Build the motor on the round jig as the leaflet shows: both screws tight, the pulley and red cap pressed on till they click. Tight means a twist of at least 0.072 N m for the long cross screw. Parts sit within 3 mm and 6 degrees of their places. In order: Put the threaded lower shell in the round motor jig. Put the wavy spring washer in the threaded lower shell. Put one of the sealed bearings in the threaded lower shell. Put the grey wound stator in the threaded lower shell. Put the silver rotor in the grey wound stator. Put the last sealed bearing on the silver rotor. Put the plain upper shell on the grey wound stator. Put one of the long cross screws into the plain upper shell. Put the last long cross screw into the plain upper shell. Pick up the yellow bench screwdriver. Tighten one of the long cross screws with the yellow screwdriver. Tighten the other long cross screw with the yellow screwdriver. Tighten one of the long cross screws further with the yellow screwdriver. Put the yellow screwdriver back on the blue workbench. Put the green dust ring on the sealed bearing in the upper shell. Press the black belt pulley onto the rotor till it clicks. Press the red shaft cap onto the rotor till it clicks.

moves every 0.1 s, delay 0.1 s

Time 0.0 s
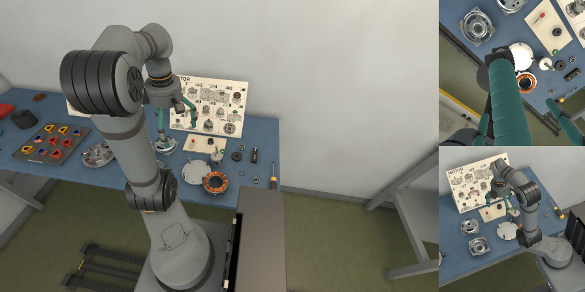C550 R456627369499600500520501598128e453544311

hold
B505500500
B518500500
B534500500
B544500500
B544500500
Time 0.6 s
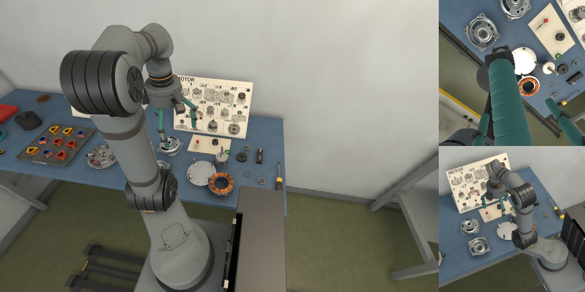C550 R456627369499600500520500598128e454544311

B534500500
B517500500
hold
hold
hold
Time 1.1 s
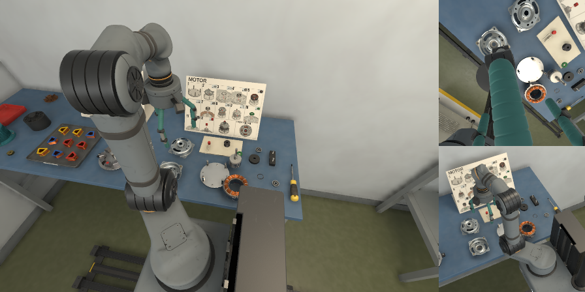C550 R456627369500600500520501598128e452544311

hold
hold
hold
hold
R488508496500514500460
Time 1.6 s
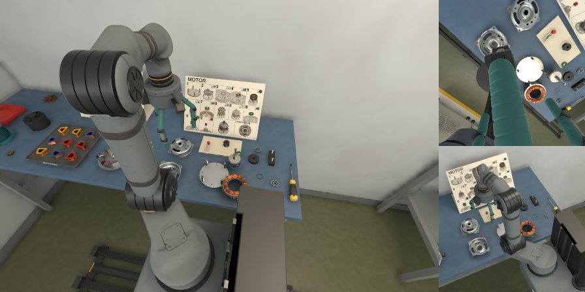C550 R456627369499600500520501598128e452544311

R476517492500529500460
R472524491500540500460
R475528492501547500460
R481529493501550500460
R485529494501551500461
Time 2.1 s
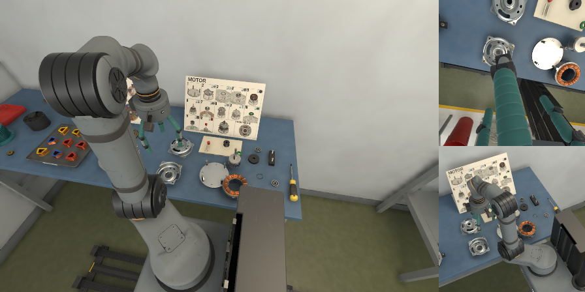C550 R445639365500600500577501564104e446544311

R486528495501552500500
R487527496501551501500
R488528496501552501500
R490528496501552500500
R491528497501552500500
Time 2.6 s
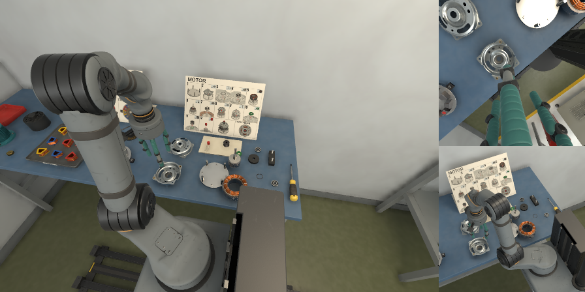C550 R437655363500600500596500470070e439546315

R491529497501551500500
R492531497500552500500
R493532498501551501500
R494536498501552501500
R495538498501550500500
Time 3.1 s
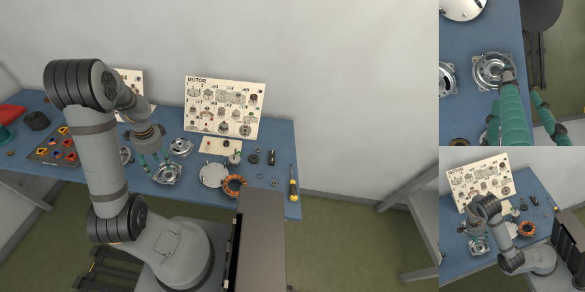C550 R433672362500600500528500404070e435553323

R496535499501540500500
R497528500501529500500
R499516500501516500500
hold
R500500499500500500500
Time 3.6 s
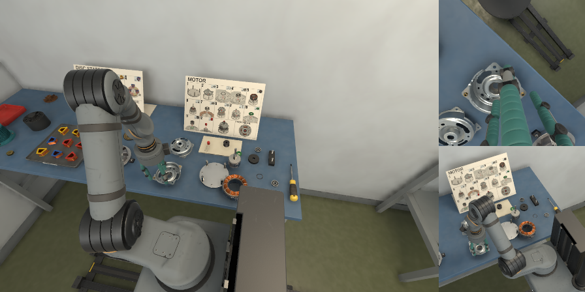C550 R432687361500600500472500404070e432562332

hold
hold
R502511500
R504522499
R503527499
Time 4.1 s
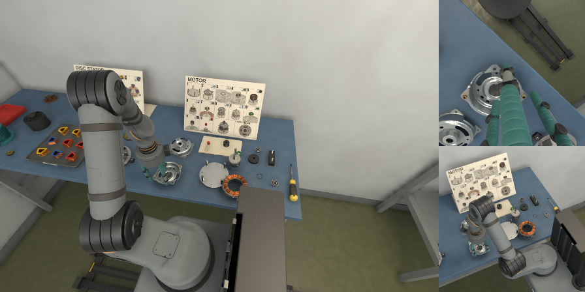C550 R432690361500600500472500404070e432563334

R501527500
R500522500
R500516500
R500509500
hold
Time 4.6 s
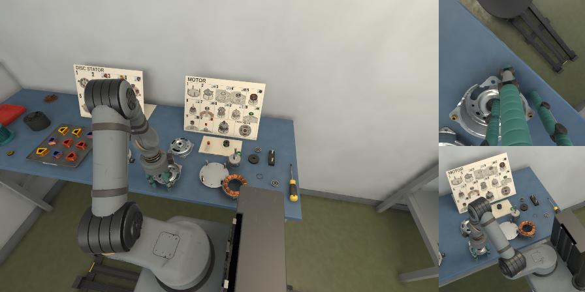C550 R433702361500600499472499404070e433573341

hold
R500499500500500500460
R500500500
hold
hold
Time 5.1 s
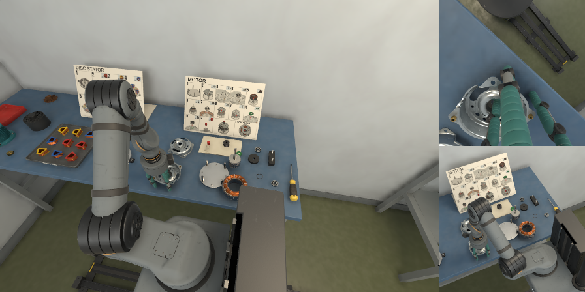C550 R433702361500600500472500404063e433573341

hold
hold
hold
hold
hold
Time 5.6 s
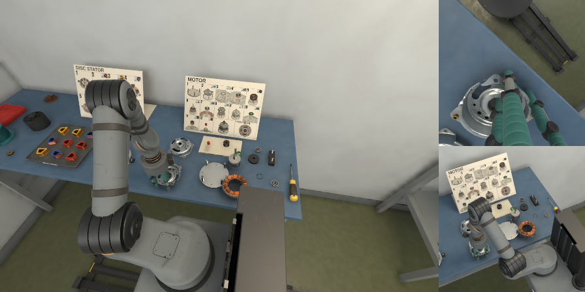C550 R433702361500600500472500404048e433573341

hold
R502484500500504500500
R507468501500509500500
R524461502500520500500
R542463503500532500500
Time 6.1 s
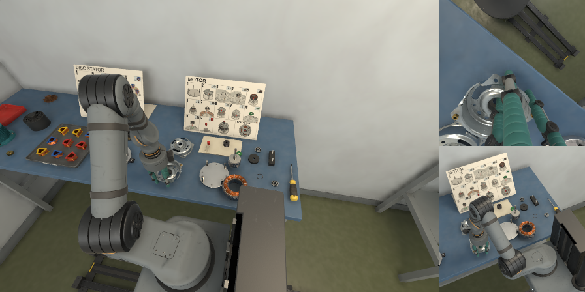C550 R435693361500600500462500407048e434568337

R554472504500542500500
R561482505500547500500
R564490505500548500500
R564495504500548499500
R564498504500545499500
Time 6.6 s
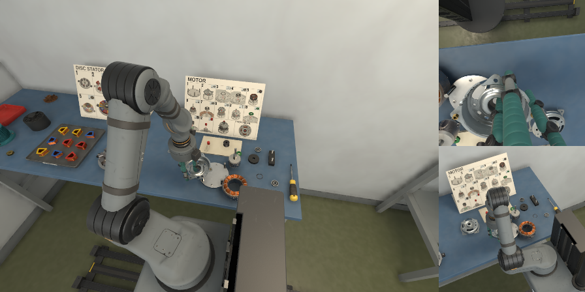C550 R466682363499600500406499465048e452559332

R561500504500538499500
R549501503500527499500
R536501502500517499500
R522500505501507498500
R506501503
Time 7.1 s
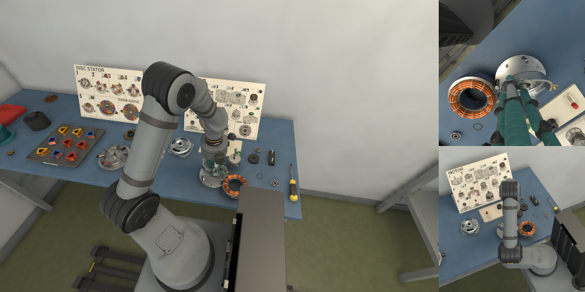C550 R492682363499600500402499520030e470561335

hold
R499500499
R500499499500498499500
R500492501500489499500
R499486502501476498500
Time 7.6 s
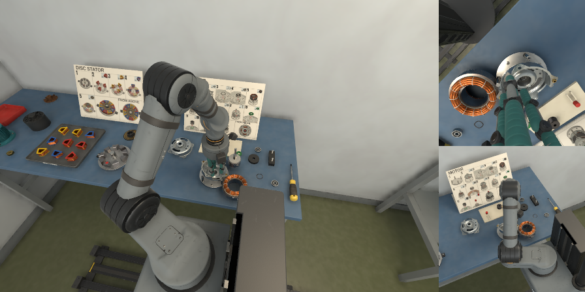C550 R492681363500600500401500517030e470562335

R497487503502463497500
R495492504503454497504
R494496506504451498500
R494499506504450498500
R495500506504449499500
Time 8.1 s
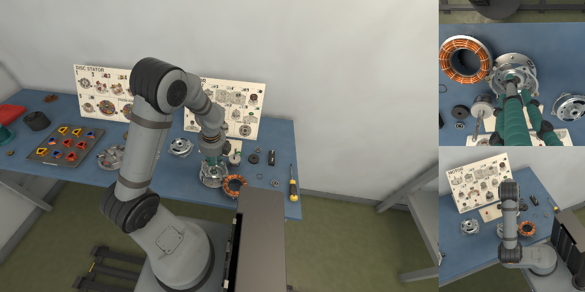C550 R490676366502600507418506442034e466557331

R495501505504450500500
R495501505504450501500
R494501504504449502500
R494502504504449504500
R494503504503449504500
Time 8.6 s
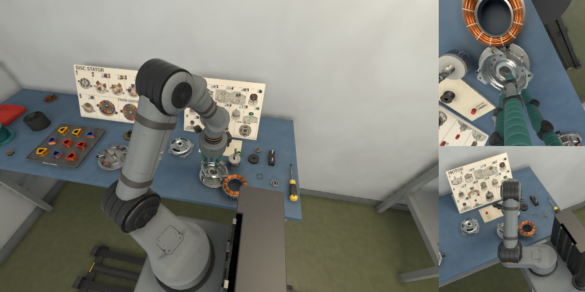C550 R487677369491599512501512401034e469558331

R494503504502450504500
R494503504502450505500
R494503504501449506500
R494504504500449505500
R495505503499450505500
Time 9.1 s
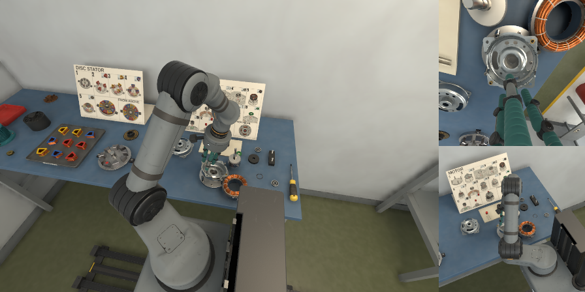C550 R483678371475597498581520444034e476563340

R494505503498451505500
R495504504498458504500
R496504503498468502500
R497503501499482501500
R499501501500494501500
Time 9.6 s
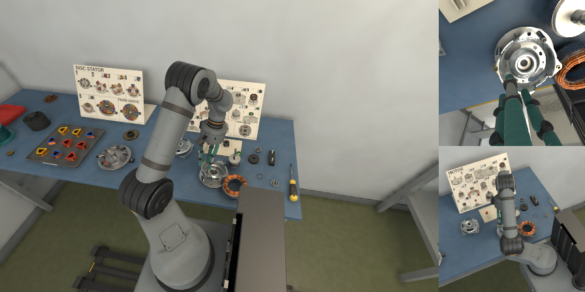C550 R481680373478595476596526515034e476570353

hold
hold
R498509498
R496517496
R496519496499500501500
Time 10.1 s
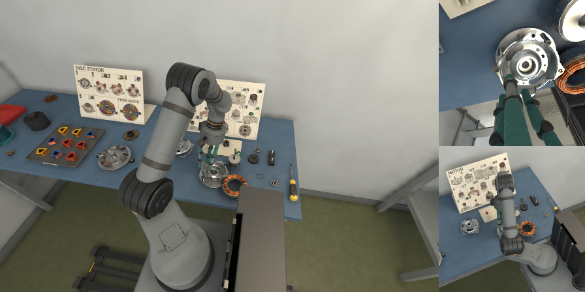C550 R480683372478594476595526517034e476571354

R496516496
R496513497
R495509496
R497504498
hold
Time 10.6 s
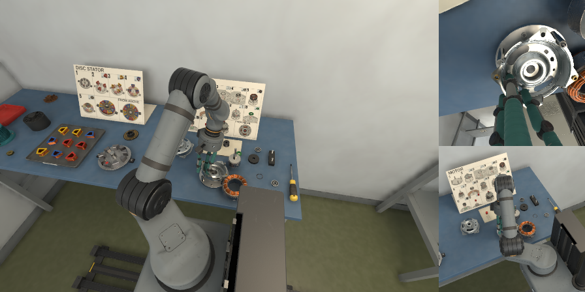C550 R478690370477594475595527516034e477576357

hold
R501500500500500500466
hold
hold
hold
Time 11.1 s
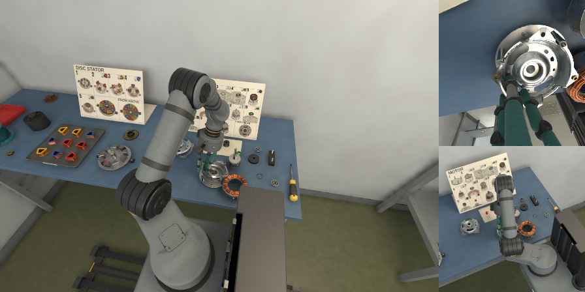C550 R478690370477594475595527516026e477576357

hold
hold
hold
hold
hold
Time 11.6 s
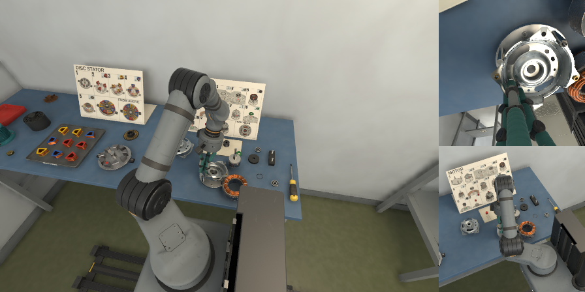C550 R478690370477594475595527517010e477576357

hold
hold
hold
R500495500504501497500
R499490500507502493500
R498488501509504490500
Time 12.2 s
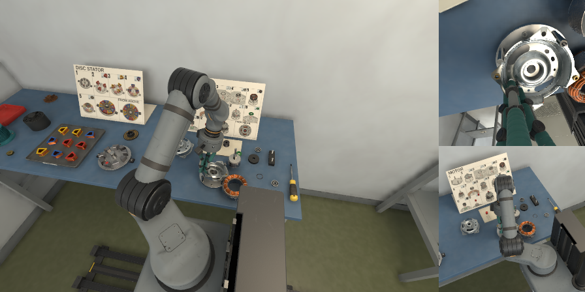C550 R478690370478595477595526517010e476575355

R497488502509507488500
R497488504509510488500
R497493504507511491500
R499496506505513494500
R500496507504514495500
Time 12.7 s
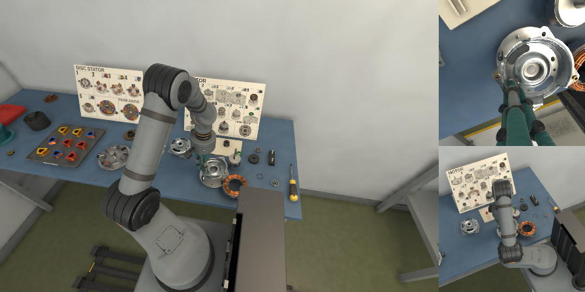C550 R477686372493600494600507505010e466566344

R500496506503515496500
R500496505503514497500
R500497504502508498500
hold
R500499500500500499500
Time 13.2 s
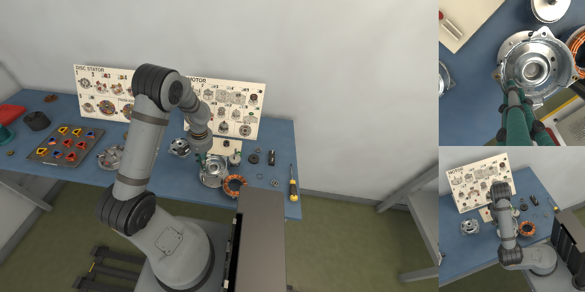C550 R477685374499600501598501482010e462565341

hold
hold
R501507499499500495500
R502513499499500491500
R500513500499500491500
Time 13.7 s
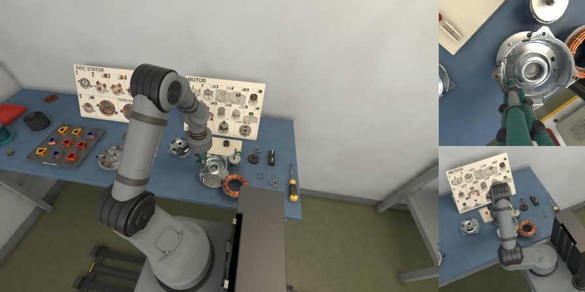C550 R477686374502600500598498481010e460566342

R499510501499500493500
R497506501
R496502501500499498500
R497500501
R498501500500500501500
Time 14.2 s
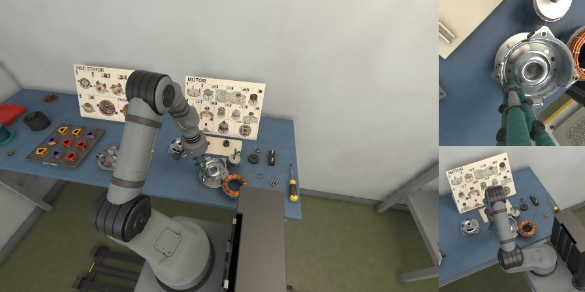C550 R477691374513599498597487482010e455570344

R498502500501500504500
R499503500501500506500
R501504499501500507500
R502504499501500506500
R502502499500500503500
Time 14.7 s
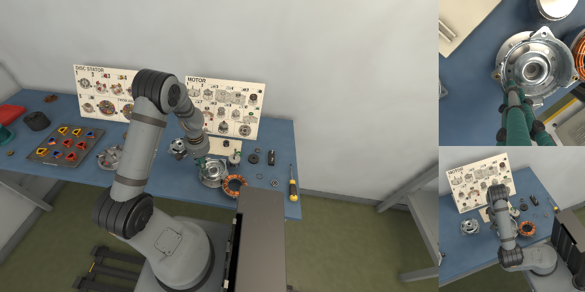C550 R477692374505600500598495482010e460569344

hold
hold
hold
R500502500
R500506500500500500500
R500507500
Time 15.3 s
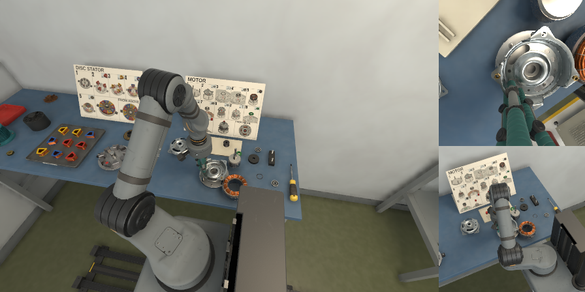C550 R477693374502600500598498482010e462570345

R500506500
R500504499
hold
hold
R501502499500500501517
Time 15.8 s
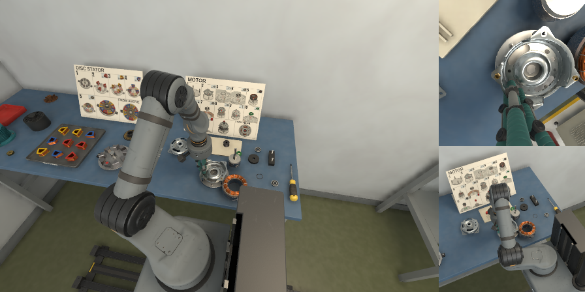C550 R477695374502600500598499482010e463572347

R502501499
hold
hold
hold
hold
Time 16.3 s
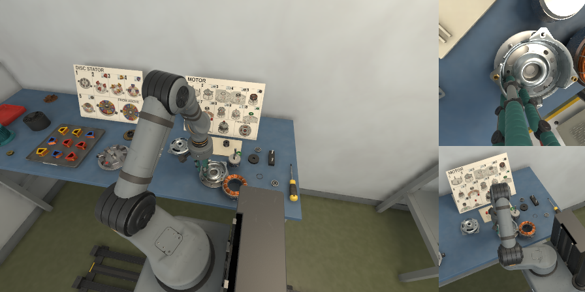C550 R478695374501600500598500482027e464572346

R500486500
R500473500
R500471500
R500476499
R500486500
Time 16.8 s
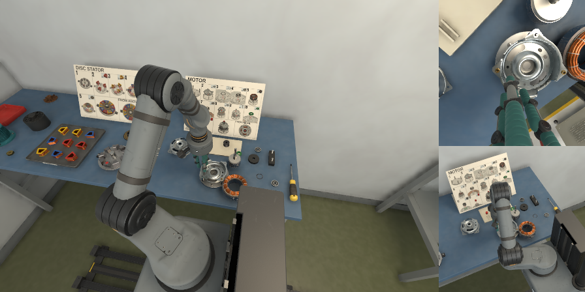C550 R478686374501600501598499482027e462566342

hold
R500500500
hold
B499500500
B491500500
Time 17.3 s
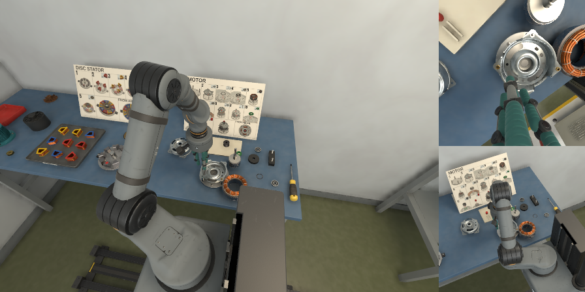C550 R478683374501600500598499482027e461563340

B478500500
B463500501
B451500501
B445500501
B445500500
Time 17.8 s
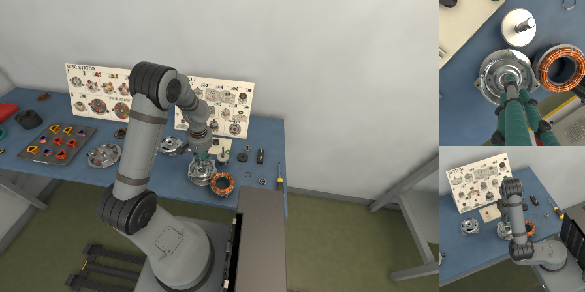C550 R478683374501600500598499482027e458563341

B450500500
B459500501
B472500501
R498500500500500499500 B487500500
hold
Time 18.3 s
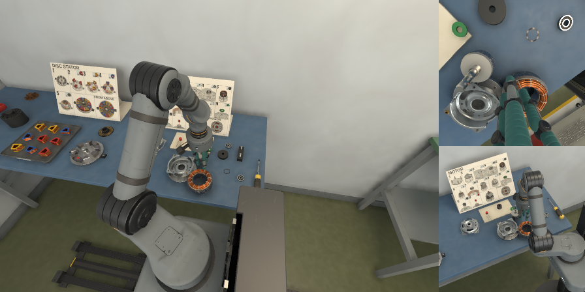C550 R477683374500600500598500482027e459563341

hold
hold
hold
hold
hold
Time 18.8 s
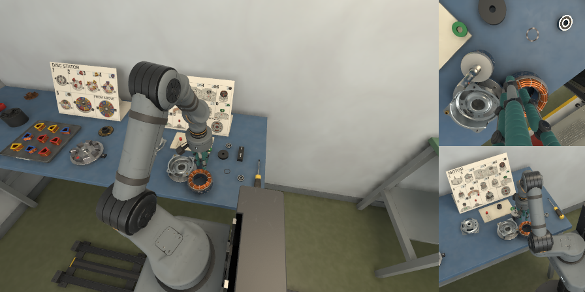C550 R478683374501600500598499482027e460563340

hold
R513501501500500500487
R528503503
R542508504500501501500
R549512505500502501500
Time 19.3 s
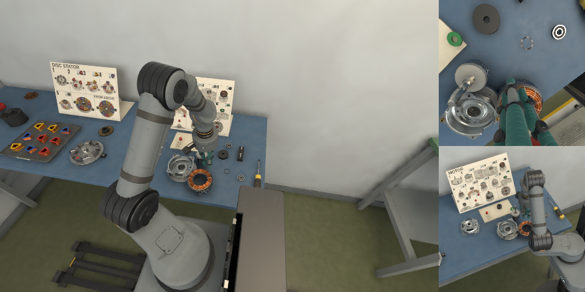C550 R486684375501600500598499482015e465564342

R549516505500502500500
R545520505500502500500
R532521503
R519519502
R508511501
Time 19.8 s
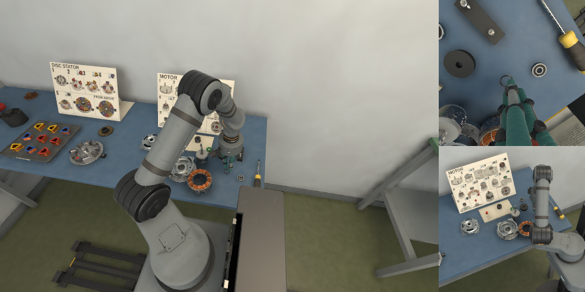C550 R508694376499600500598501479014e484573348

hold
hold
hold
hold
R499510502
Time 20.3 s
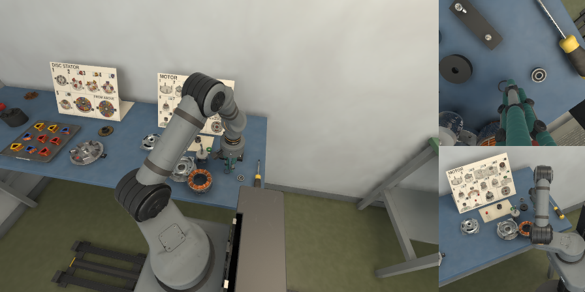C550 R510696376500600500598500479014e486575349

R499520503
R499521502
R500515501
R500507499
hold
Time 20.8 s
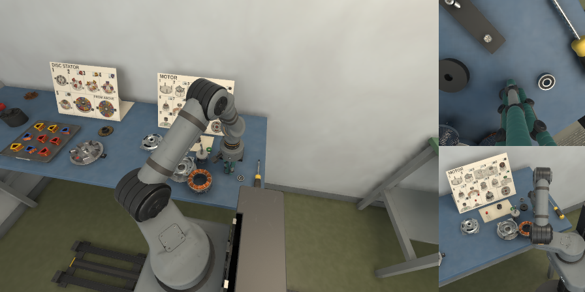C550 R509703377500600500598500479014e488581352

R501503500500500500493
R500503500499500500493
R500503500500500500493
R501503500500500499492
hold
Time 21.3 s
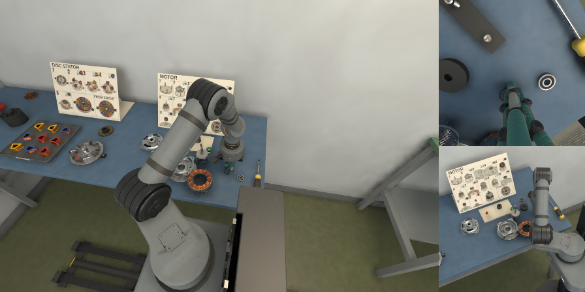C550 R509703377500600500598500478006e488581352

R501502500500500500500
hold
hold
hold
hold
R497487500
